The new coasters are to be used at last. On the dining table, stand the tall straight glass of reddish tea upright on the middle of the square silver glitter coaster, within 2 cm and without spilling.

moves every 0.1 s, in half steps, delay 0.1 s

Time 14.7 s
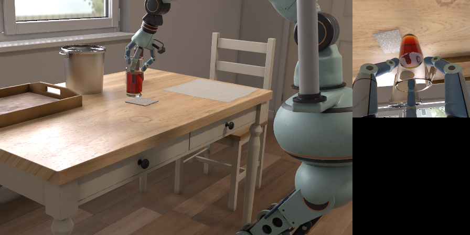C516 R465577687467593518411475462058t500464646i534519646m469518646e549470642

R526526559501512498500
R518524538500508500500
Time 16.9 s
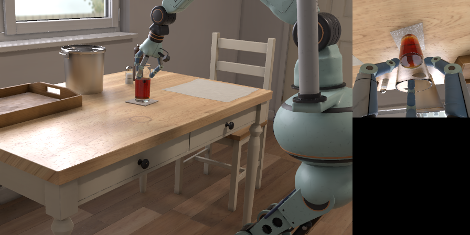C516 R471587704469593521407476471058t500464646i534519646m469518646e548478650

hold
Rt501521493m526487490
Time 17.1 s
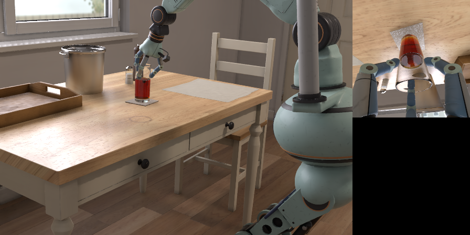C516 R471587704469593522407476471058t500464646i534520646m469518646e548478650

R500500500t501518495i473486490m522489492
Rt500508498i488494497m510495498
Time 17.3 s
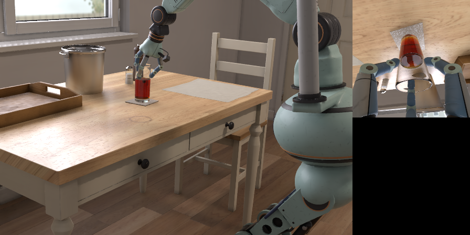C516 R471587704469593522407476471058t500464646i534520646m469518646e548478650

Rt500499500i501500500m499500500
Rt500497500i502501500m498501500
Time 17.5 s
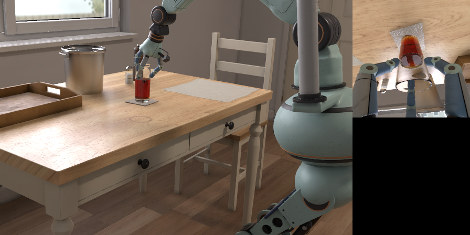C516 R471587704469593522407476471059t500464646i534520646m468518646e548478650

Rt500496500i504502500m497502500
Rt500485500i512507500m488508500
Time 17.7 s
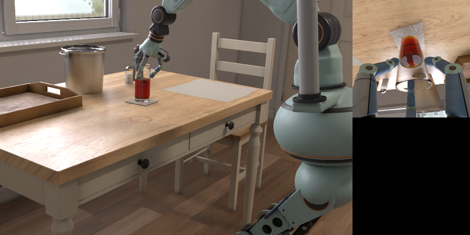C516 R471587704469593522407476471063t500462646i536521647m466519647e548478650

Rt500480500i516509500m480512499
Rt500484500i512507500m484510499
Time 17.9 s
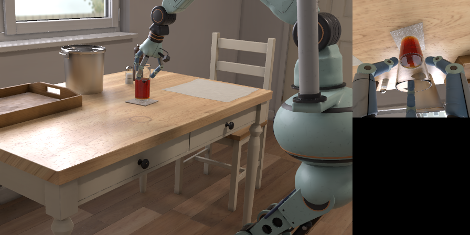C516 R471587704469593522407476471078t500454646i542524647m460523647e548478650

Rm492505500
Rm499501500
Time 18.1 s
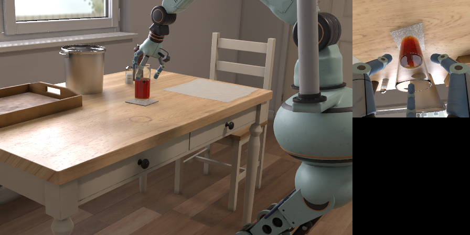C516 R471587704469593522407476471098t500444646i549528647m450529646e548478650

Rt500497501i502501500m499500501
R500488500i502501500m499500500
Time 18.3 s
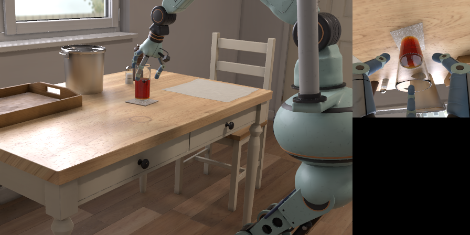C516 R471587704469593522407476471101t500442646i550529647m448530646e548478650

R500472500t500497500i503501500m498501500
R500446500t500494500i507504500m494503500
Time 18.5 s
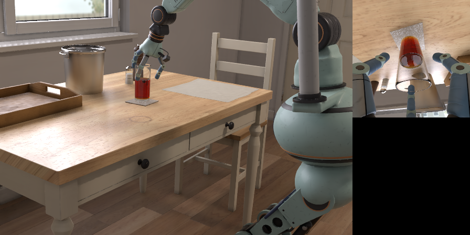C516 R471585704469593522407476471104t500439647i552530647m448530647e549476650

R500422500t500498500i503502500m498502500
R501404498t500489500i510506500m490506500
